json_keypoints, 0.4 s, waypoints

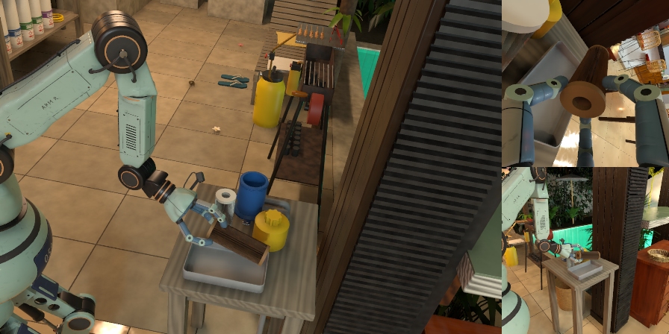R 481 -27 134, 80 -40 -45, -21 -89 42, 52, tips 0 -34 146, 29 17 147, -29 17 146. Camera 344 -848 953, 20 79 -59, 98 -15 12
{"arm": {"points": [385.7, 20.6, 188.9, 488.7, 4.5, 119.3, 473.8, -59.3, 149.4], "thumb": [0.0, -34.1, 146.2], "index": [29.4, 17.0, 146.6], "middle": [-29.4, 17.1, 146.0]}}

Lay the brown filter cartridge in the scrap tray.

{"arm": {"points": [383.3, 12.9, 168.4, 484.3, -2.4, 99.1, 477.6, -53.6, 124.6], "thumb": [0.0, -16.6, 140.2], "index": [7.1, 3.4, 136.3], "middle": [-6.5, 4.4, 136.1]}}
